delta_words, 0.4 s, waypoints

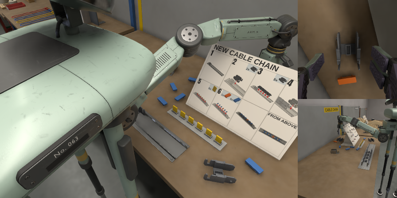R 491 539 699, 0 100 2, -92 1 -39, 80. Base. Camera 643, -2 67 74, 100 4 0

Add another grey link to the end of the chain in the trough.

R left 10 down 54 away 13 tipnear 1 ccw 2 B500500500
